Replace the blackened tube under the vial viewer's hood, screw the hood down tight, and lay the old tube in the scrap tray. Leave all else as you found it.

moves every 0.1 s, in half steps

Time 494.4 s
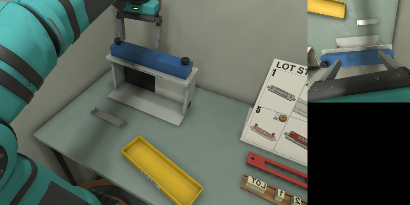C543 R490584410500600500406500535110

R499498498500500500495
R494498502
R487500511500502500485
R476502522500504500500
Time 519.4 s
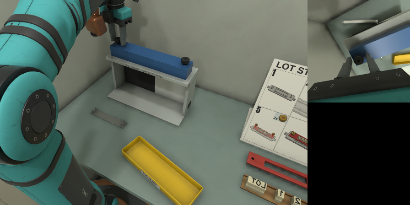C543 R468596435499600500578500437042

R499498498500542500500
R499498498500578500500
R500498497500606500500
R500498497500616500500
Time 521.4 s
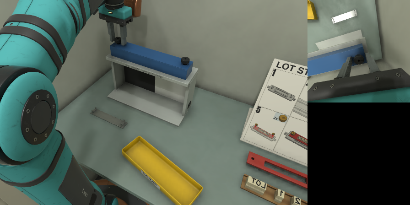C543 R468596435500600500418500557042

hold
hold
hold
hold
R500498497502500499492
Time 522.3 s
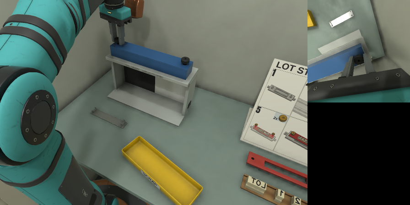C543 R468596435500600500422500563028

hold
R500498497500500500492
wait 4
R500498497500482500500
R500498497500446500500
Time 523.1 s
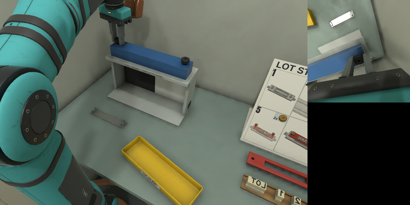C543 R468596435500600500419500559027

R500498497500410500500
R499498498500388500500
R499498498500382500500
R499498498500380500500
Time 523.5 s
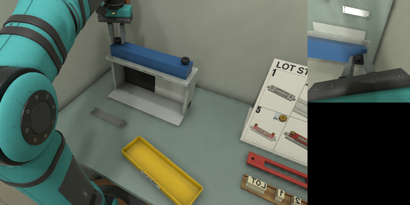C543 R468596435500600500400500502027

R500498498500380500500
R500498498500378500500
R500498498500378500500
R501498498500378500500
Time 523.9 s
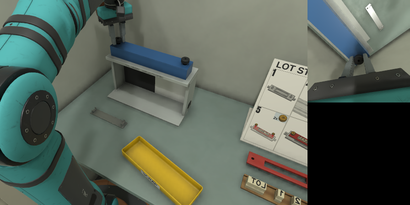C543 R468596435500600500422500437027

R501498498500378500500
R499498499500380500500
R499498498500380500500
R499498498500380500500
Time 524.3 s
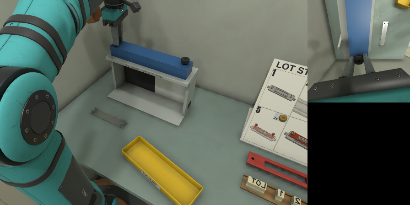C543 R468596435500600500481500402027

R499498498500378500500
R500498498500378500500
R500498498500378500500
R500498498500378500500
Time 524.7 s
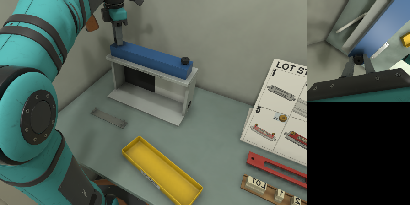C543 R468596435500600500549500413027

R499498497500396500500
R498498499500434500500
R499498499500468500500
hold
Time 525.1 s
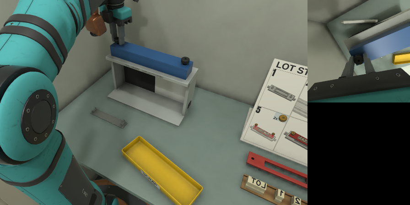C543 R468596435500600500578500437027

hold
hold
R499496498
R499494498
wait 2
R499498498500500500515
hold
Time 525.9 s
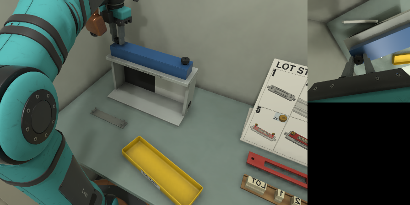C543 R468596435500600500578500437038

hold
R500498497
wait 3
R499498498500514500500
R499498498500550500500
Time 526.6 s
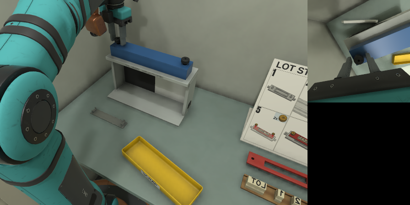C543 R468596435500600500577500436042

R500498497500586500500
R500498497500608500500
R500498497500616500500
R501498498500618500500
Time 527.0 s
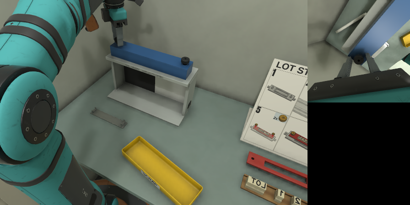C543 R468596435500600500533500406042

R501498498502620501500
R500498498502620500500
R500498496502620500500
R499498496500620500500
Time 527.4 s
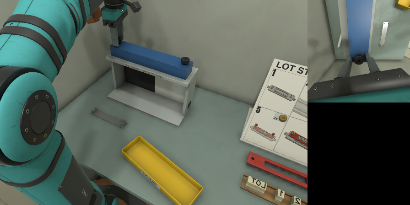C543 R468596435500600500466500406042

R499498498500620500500
R499498498500620500500
R499496498500620500500
R500496497501620498500
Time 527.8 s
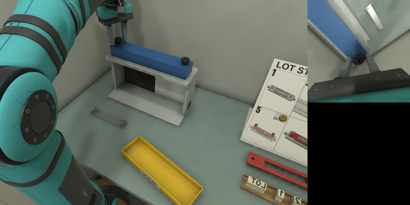C543 R468596435500600500414500450042

R501498498501620498500
R501498498500620500500
R500498498500618500500
R500498498500618500500
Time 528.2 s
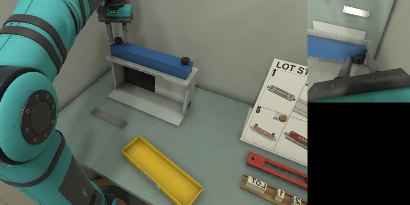C543 R468596435500600500401500516042

R500498498500610500500
R499498498500578500500
R499498498
hold
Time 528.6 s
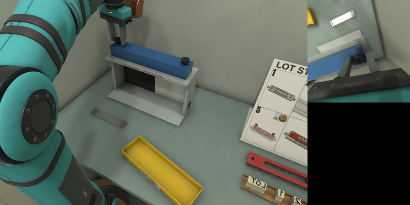C543 R468596435500600500421500561042

hold
hold
R499498498502500499492
hold
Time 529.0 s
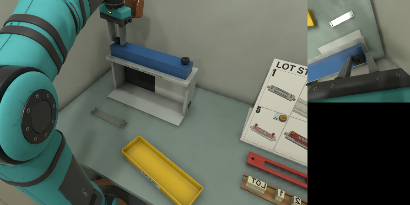C543 R468596435500600500422500562034

R499498498500500500492
R500498497
R499498498500500500492
hold
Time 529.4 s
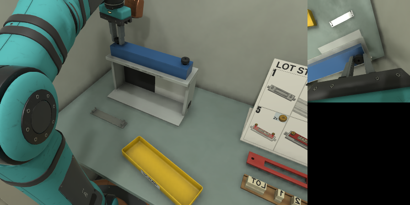C543 R468596435500600500422500562027

R499498498500500500492
hold
R500498497
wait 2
R500498497500494500500
R500498497500472500500
R500498497500464500500
R500498497500470500500
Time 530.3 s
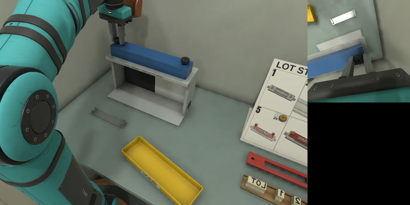C543 R468596435500600500416500554027

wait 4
R501496497
R501494497
hold
hold
hold
R499496498
hold
hold
